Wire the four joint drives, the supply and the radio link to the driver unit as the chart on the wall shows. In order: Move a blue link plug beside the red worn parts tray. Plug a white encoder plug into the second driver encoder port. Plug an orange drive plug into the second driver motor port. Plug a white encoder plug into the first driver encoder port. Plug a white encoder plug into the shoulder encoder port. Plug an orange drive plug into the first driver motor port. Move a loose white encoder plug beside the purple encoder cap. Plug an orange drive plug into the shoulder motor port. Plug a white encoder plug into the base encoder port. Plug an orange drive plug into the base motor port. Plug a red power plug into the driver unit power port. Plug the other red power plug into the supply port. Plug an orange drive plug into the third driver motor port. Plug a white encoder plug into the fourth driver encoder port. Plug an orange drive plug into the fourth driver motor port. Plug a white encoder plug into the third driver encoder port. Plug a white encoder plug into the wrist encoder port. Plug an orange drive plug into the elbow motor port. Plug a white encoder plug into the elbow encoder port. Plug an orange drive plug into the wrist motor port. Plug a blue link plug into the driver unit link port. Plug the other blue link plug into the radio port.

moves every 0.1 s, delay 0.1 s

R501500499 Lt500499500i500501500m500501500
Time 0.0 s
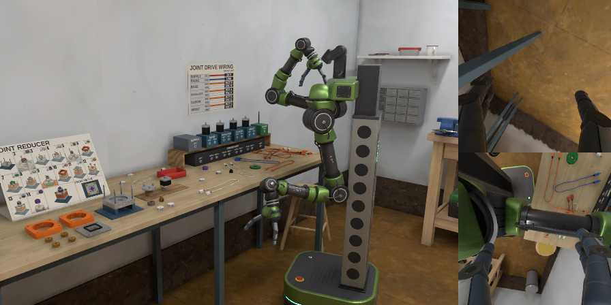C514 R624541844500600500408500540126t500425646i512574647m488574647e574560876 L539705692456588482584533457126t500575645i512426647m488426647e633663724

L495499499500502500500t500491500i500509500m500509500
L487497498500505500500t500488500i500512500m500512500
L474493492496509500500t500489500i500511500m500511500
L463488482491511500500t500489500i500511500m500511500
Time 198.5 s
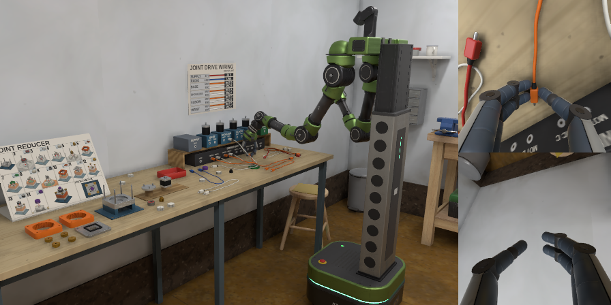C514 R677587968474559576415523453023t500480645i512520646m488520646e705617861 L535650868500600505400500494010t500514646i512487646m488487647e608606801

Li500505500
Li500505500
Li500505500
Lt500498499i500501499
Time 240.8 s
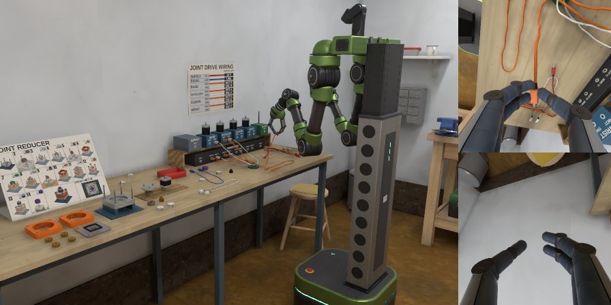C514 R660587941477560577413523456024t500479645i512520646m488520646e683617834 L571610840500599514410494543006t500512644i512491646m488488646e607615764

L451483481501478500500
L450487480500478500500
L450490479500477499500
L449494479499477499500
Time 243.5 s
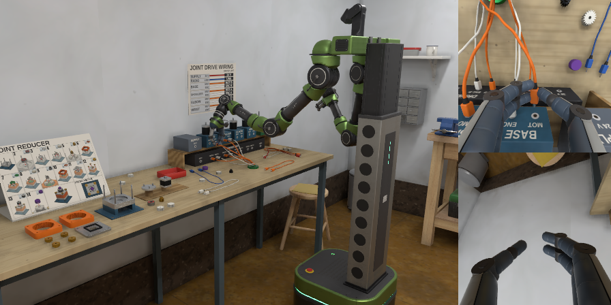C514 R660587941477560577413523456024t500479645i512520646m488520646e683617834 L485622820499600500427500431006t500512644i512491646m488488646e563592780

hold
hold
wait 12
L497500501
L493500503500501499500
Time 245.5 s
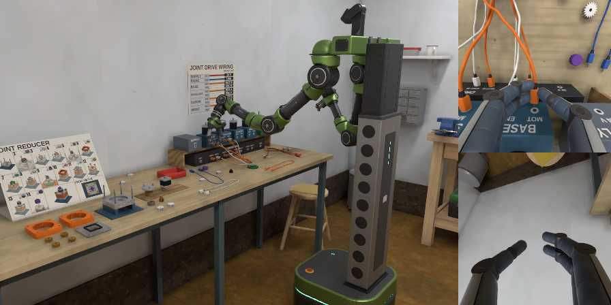C514 R660587941477560577413523456024t500479645i512520646m488520646e683617834 L481623822501600500427500432006t500512644i512491646m488488646e560589782

L497497503501500501500
L497497502502500502500
L498497502
hold
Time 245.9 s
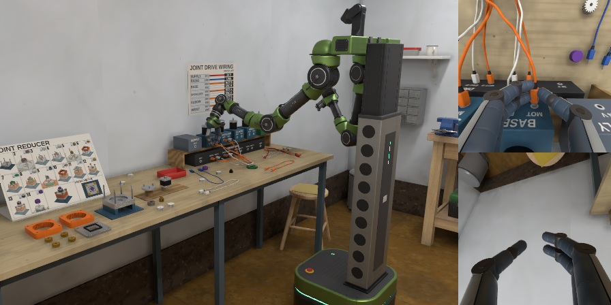C514 R660587941477560577413523456024t500479645i512520646m488520646e683617834 L480623824500600500427500432006t500512644i512491646m488488647e559588783

hold
hold
L498497501503500502500
L497496502505500504500t500487495i500512495
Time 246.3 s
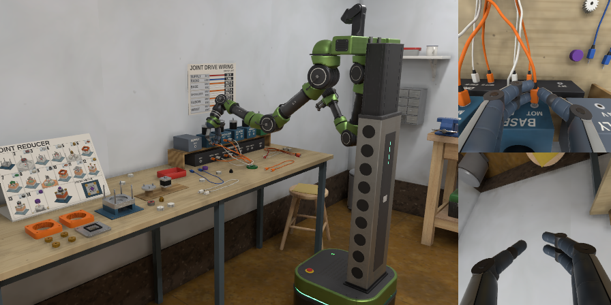C514 R660587941477560577413523456024t500479645i512520646m488520646e683617834 L480623824499600501427500432006t500512644i512491646m488488647e559588783

L496496503505500505500
L495496504504500504500
L494496506t500487494
L494496506
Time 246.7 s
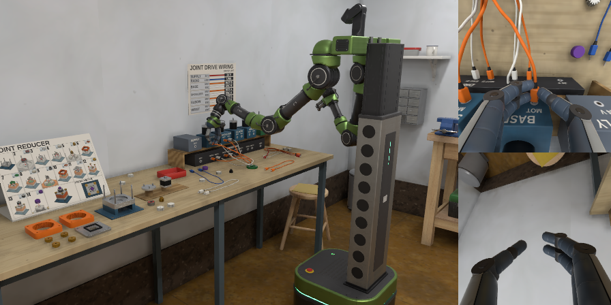C514 R660587941477560577413523456024t500479645i512520646m488520646e683617834 L479622824495600505427500432006t500512644i512491646m488488647e560589782

L494496506
hold
hold
L497498503
L498498501
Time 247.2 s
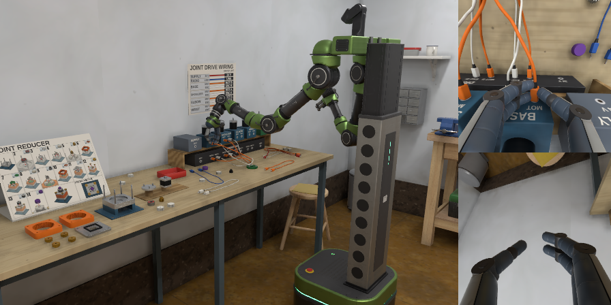C514 R660587941477560577413523456024t500479645i512520646m488520646e683617834 L478622825496600506427501432006t500512644i512490646m488488647e560588783

L500498499
L502499498
L502500498
L502500498
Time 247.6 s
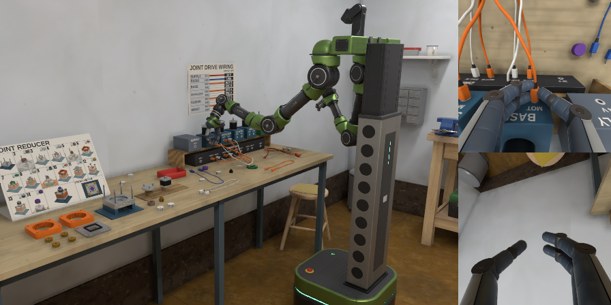C514 R660587941477560577413523456024t500479645i512520646m488520646e683617834 L479622825495600506427500432006t500512644i512491646m488488647e560589782

hold
hold
hold
Lt500489495i500510495m500511495
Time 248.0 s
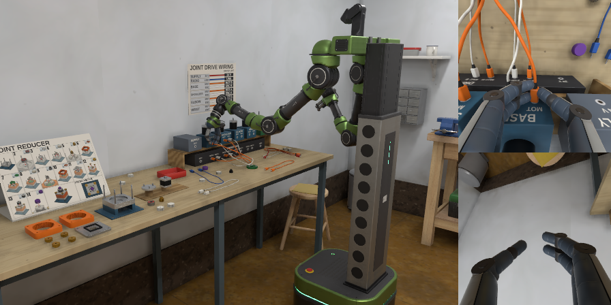C514 R660587941477560577413523456024t500479645i512520646m488520646e683617834 L479623825494600506427500432006t500512644i512491646m488488647e560590782

Lt500497498i500502498m500504497
Lt500506501i500493500m500495500
Lt500508502i500490501m500492500
Lt500509502i500489501m500492500
L501499499t500505501i500494500
Lm500498500
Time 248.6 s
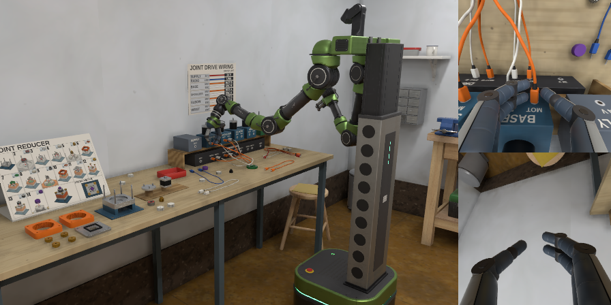C514 R660587941477560577413523456024t500479645i512520646m488520646e683617834 L479623825494600506427500432020t500519646i512482647m488482646e561590782

hold
L503494497
L507485494
L515476486502500502500
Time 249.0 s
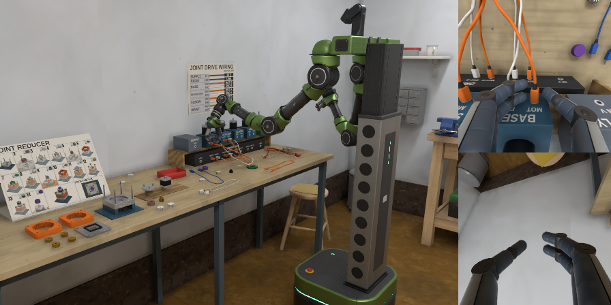C514 R660587941477560577413523456024t500479645i512520646m488520646e683617834 L479622824494600507427500432024t500521646i512480646m488480646e561590782

L525471477506500506500
L535471468509500509500
L541473463511500511500
L543477460512500511500
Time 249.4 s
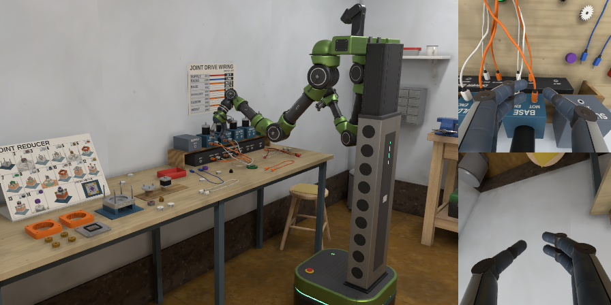C514 R660587941477560577413523456024t500479645i512520646m488520646e683617834 L488612816486598514427500432024t500521646i512480646m488480646e567598776

L544480460512500511500
L544482460512500511500
L543484460512500511500
L539486464510500509500
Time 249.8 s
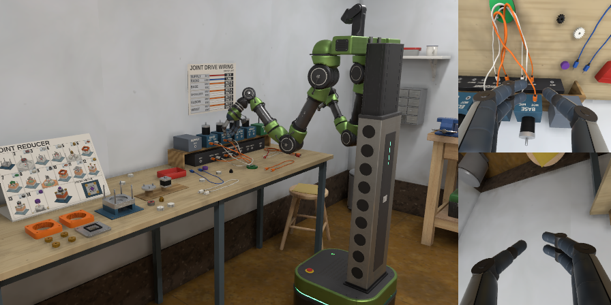C514 R660587941477560577413523456024t500479645i512520646m488520646e683617834 L503604802472592529427500432024t500521646i512480646m488480646e582610763

L533489470507500506500
L523492480
hold
L504499496
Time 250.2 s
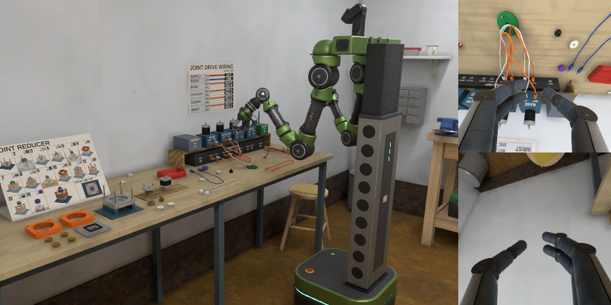C514 R660587941477560577413523456024t500479645i512520646m488520646e683617834 L514601793466587537427500432024t500521646i512480646m488480646e595616753

hold
hold
hold
hold
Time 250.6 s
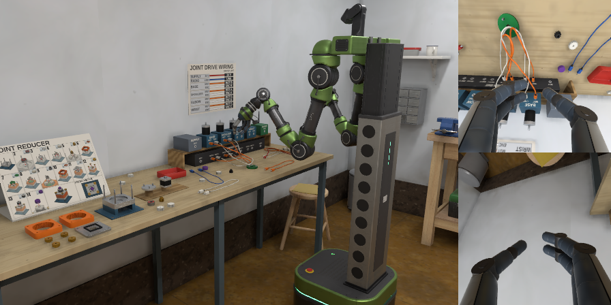C514 R660587941477560577413523456024t500479645i512520646m488520646e683617834 L514600792466587536427500432024t500521646i512480646m488480646e595616752

B500499500
B500491500
L500499500 B500476501
B500462501
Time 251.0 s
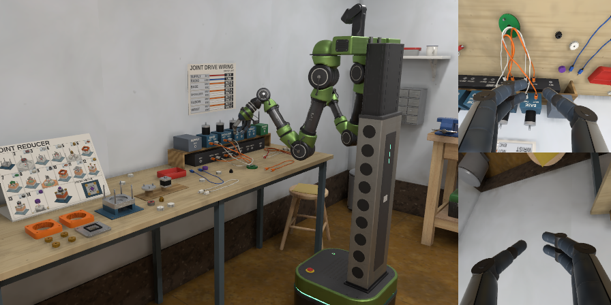C514 R661586942477560577413524456024t500479645i512520646m488520646e684617835 L515601793466587537427501432024t500521646i512480646m488480646e596616753

B500454501
B500455501
B500463501
B500478500
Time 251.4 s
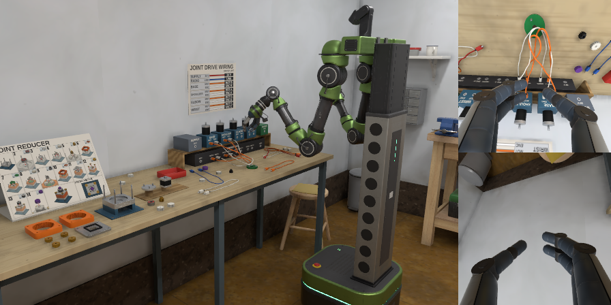C514 R675588958477560576413522456024t500479645i512520646m488520646e696617848 L530600808466587536427499432024t500521646i512480646m488480646e608616766

hold
hold
hold
hold
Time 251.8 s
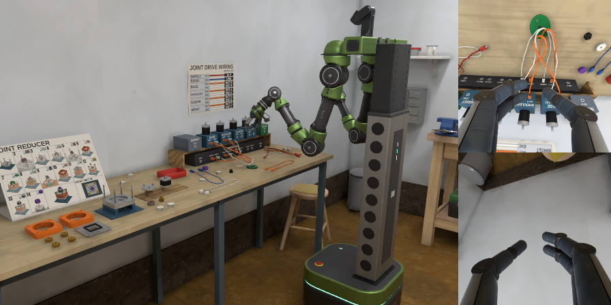C514 R675586959477560577413523456024t500479645i512520646m488520646e700617852 L530601809466587536427500431024t500521646i512480646m488480646e612616770

hold
hold
hold
hold
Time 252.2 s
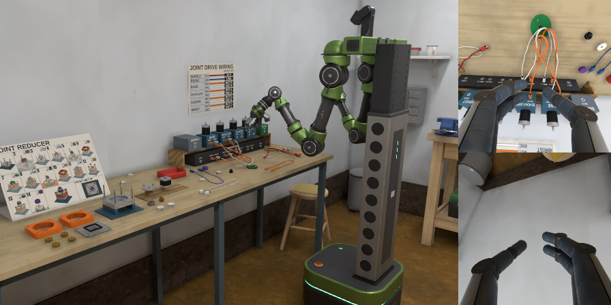C514 R676587960477560577413523456024t500479645i512520646m488520646e700617852 L531600810466587536427500432024t500521646i512480646m488480646e612616770

hold
R491501491 L494496489
R483504483500499499500 L488491481500499501500
R472506474499493496500 L483488473500495506500
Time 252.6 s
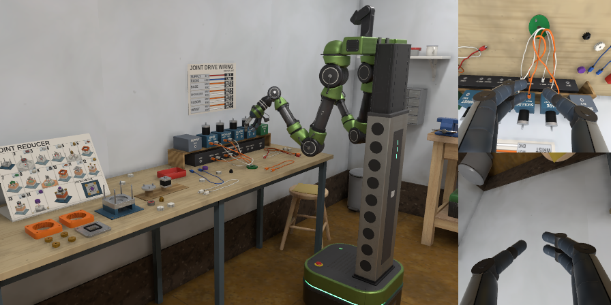C514 R674587958477560577413523456024t500479645i512520646m488520646e700617852 L530600808466587536427500431024t500521646i512480646m488480646e611616770

R467507469499486493500 L481487470501491512500
R464508466498482491500 L481487468501487516500
R464508465498480491500 L481487468501486517500
R463508466498480491500 L481487468501486517500
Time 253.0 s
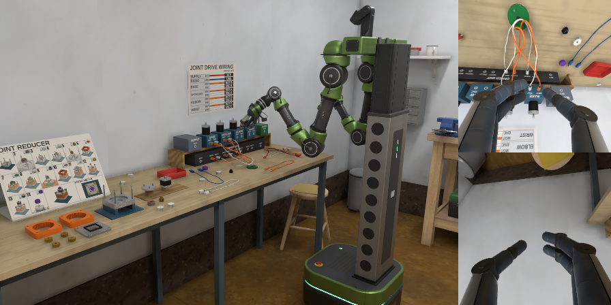C514 R662590947470563571424530442024t500479645i512520646m488520646e701618846 L522595797450580532436491423024t500521646i512480646m488480646e612616768

R463509467498480490500 L480487469501486518500
R462509467498480490500 L480487469501486518500
R463508466498480490500 L481488470501487517500
R463508466498480490500 L483489472500490512500
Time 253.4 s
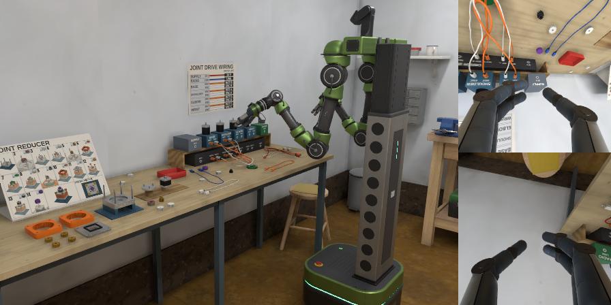C514 R648594935463570561445536425024t500479645i512520646m488520646e704618841 L514590786429567523454481414024t500521646i512480646m488480646e617617764

R463508466498479490500 L485490475500493508500
R462509466497479490500 L490493484
R462509466497480491500
R462509467498480491500
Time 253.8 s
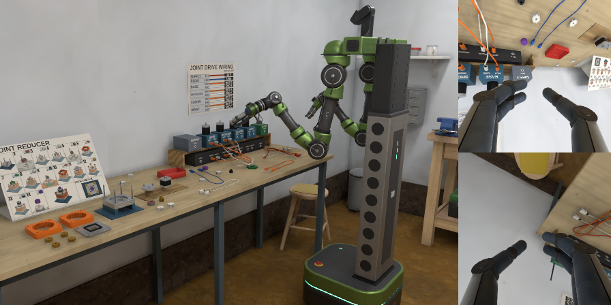C514 R633597922458576549471540413024t500479645i512520646m488520646e704618841 L509587778422560517462477410024t500521646i512480646m488480646e618617763

R463510467498480490500
R464512467498480490500
R464513467497480490500
R463514467497480490500
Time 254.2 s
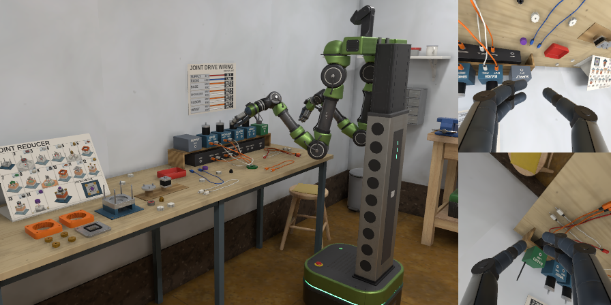C514 R619601910458583537498540408024t500479645i512520646m488520646e701618842 L509587778422560517463477410024t500521646i512480646m488480646e617617763

R463515468497480490500
R463517468498480491500
R464518468498480491500
R465519468498479491500
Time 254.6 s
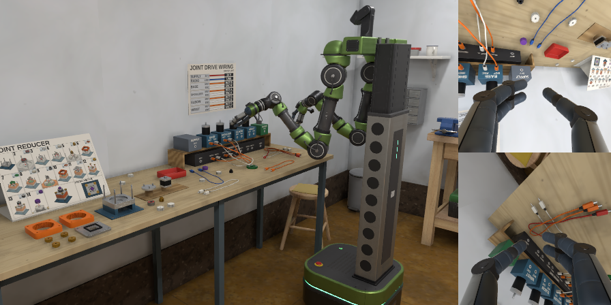C514 R605607898461589524526535410024t500479645i512520646m488520646e695618844 L509587778422560517463477410024t500521646i512480646m488480646e617617763

R465519468497480490500
R465519469497480490500
R464520469497480490500
R464520469498480491500
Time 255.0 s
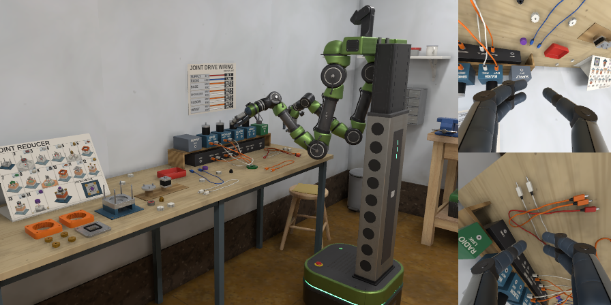C514 R592615886469594512552528419024t500479645i512520646m488520646e688617845 L509587778422560517463477410024t500521646i512480646m488480646e617617763

R464520468498480491500
R465519468498480490500
R465519468497480490500
R465520469497480490500
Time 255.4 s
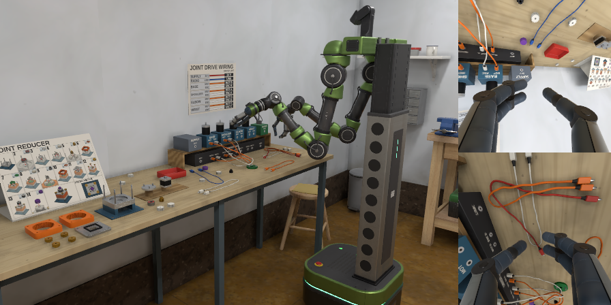C514 R579623875480598503574518435024t500479645i512520646m488520646e678614846 L509587778422560517463477410024t500521646i512480646m488480646e617617763

R464520469498480491500
R465520469498481491500
R466519469498482491500
R470516473498486494500
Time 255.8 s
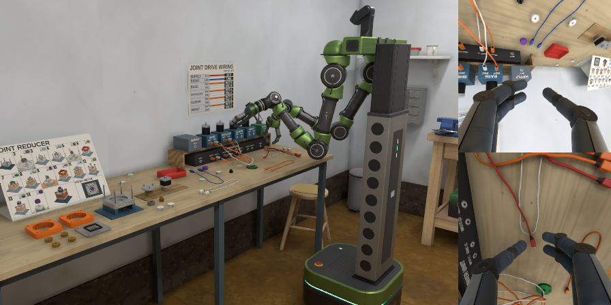C514 R566630863493600497589505454024t500479645i512520646m488520646e666610845 L509587778422560517463477410024t500521646i512480646m488480646e617617763

R476513478499491496500
R486508486499496499500
hold
hold
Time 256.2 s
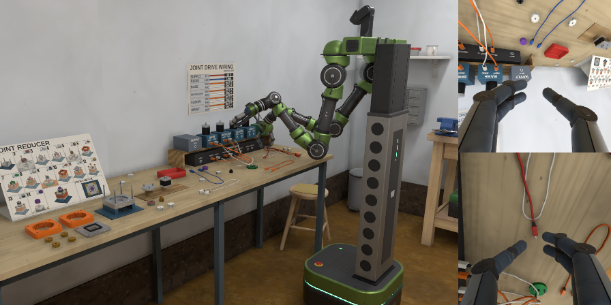C514 R557635856499600495593500464024t500479645i512520646m488520646e657605844 L508587778422560517463477410024t500521646i512480646m488480646e617617763

hold
hold
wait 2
R502499501
R502499502 L502498501
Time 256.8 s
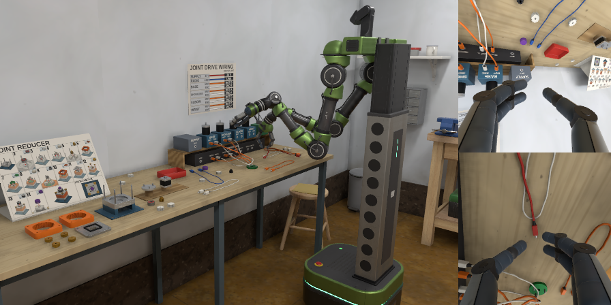C514 R557635856498600495593500464024t500479645i512520646m488520646e657605844 L508587778422560517463477410024t500521646i512480646m488480646e617617763

R502499502
hold
hold
hold
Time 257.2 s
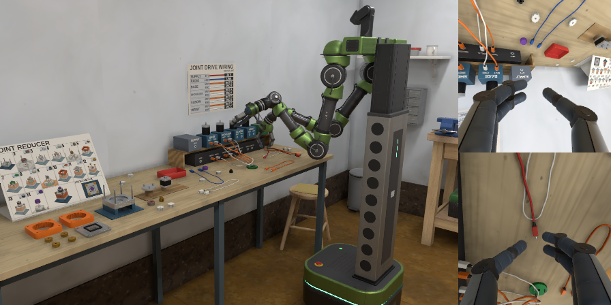C514 R557635856498600495593500464024t500479645i512520646m488520646e658605844 L509587778422560517463477410024t500521646i512480646m488480646e617617763

R502507501500499500500
R502515502
R503524502500499500500
R502529502500499500500
R502528501
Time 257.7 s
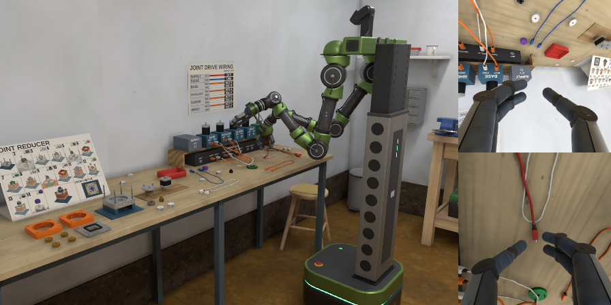C514 R558640857498600495594500465024t500479645i512520646m488520646e659606845 L509587778422560517463477410024t500521646i512480646m488480646e617617763

R502523501
R502516500
R502511500
R501507500
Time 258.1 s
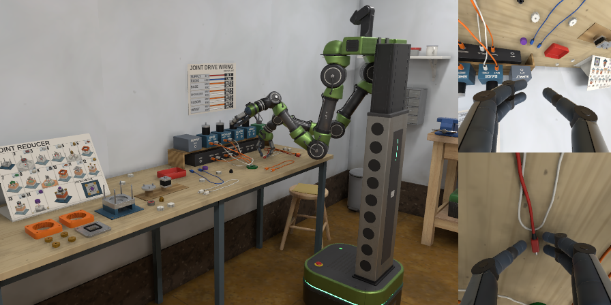C514 R558649857498600495594500466024t500479645i512520646m488520646e661607845 L509587778422560517463477410024t500521646i512480646m488480646e617617763

R501504500
hold
hold
hold
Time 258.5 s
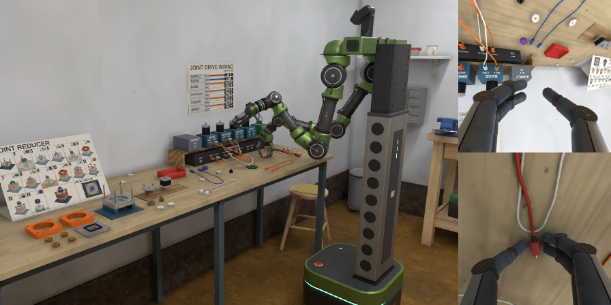C514 R558650857498600495594500466024t500479645i512521646m488520646e661607844 L509587778422560517463477410024t500521646i512480646m488480646e617617763

Rt500504500i500496500m500496500
hold
Rt500504500m500496500
Rt500504500i500496500m500496500
Rt500504500i500496500m500496500
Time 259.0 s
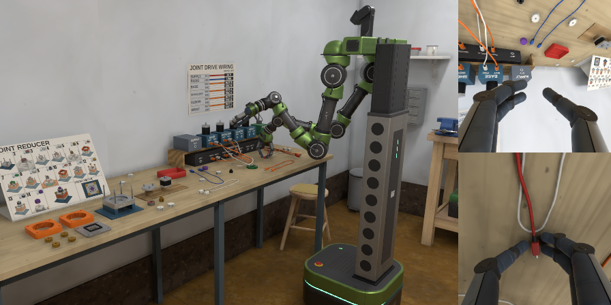C514 R558650857498600495594500466018t500482645i512518646m488517646e661607844 L509587778422560517463477410024t500521646i512480646m488480646e617617763

Rt500505500m500496500
Rt500505500i500496500m500496500
Rt500505500m500495500
Rt500499500i500496501m500501500
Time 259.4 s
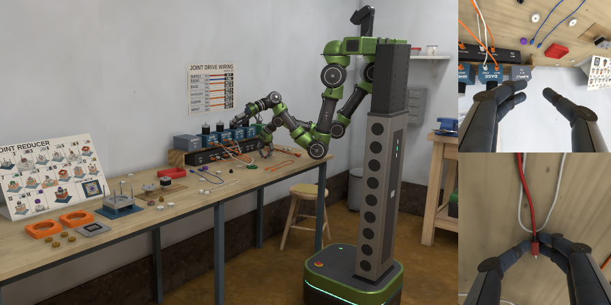C514 R558650857498600495594500466011t500486646i512514646m488513647e661607844 L509587778422560517463477410024t500521646i512480646m488480646e617617763

Rt500499500i500496501m500501500
Ri500496500
R502503500i500495500
Ri500495500
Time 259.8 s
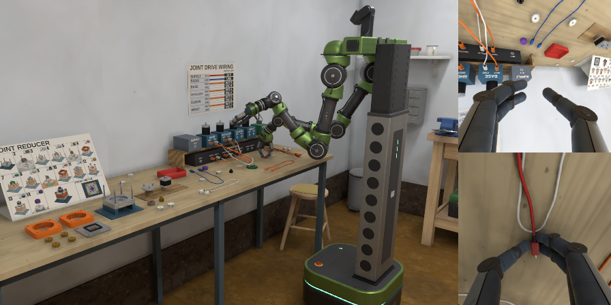C514 R558650857498600495594500466010t500485646i512511647m488514647e661607844 L509587778422560517463477410024t500521646i512480646m488480646e617617763

Rt500501500i500501500m500499500
Rt500504498i500499499m500496498
Rt500508497i500496498m500494498
Rt500508497i500494498m500493498
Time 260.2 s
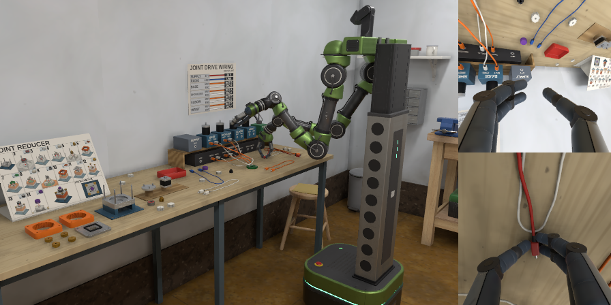C514 R558650857498600495594500466009t500486645i512510646m488513646e661607844 L509587778422560517463477410024t500521646i512480646m488480646e617617763

Rm500494498
hold
hold
R502497500t500511495i500492497m500491496
R502491500t500513494i500490496m500489496
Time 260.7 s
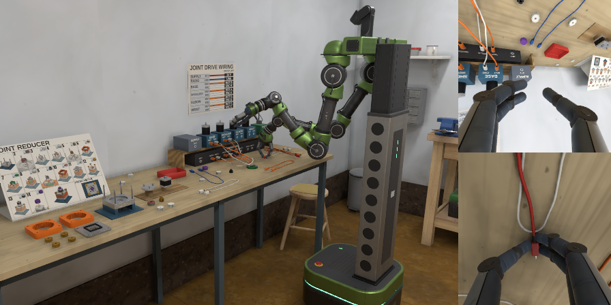C514 R558650857498600495594500466007t500487645i512510646m488512646e661607844 L509587778422560517463477410024t500521646i512480646m488480646e617617763

R501479500i500490496
R501467500t500513495
R502454500501504502500
R505446500503509504500
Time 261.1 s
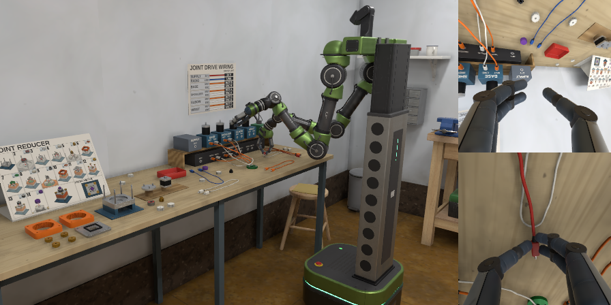C514 R558642857498600495594500465006t500488644i512510646m488513647e660606845 L509587778422560517463477410024t500521646i512480646m488480646e617617763

R510440499504513507500
R516438497504514509500
R522438496504515511500
R526439495503515511500
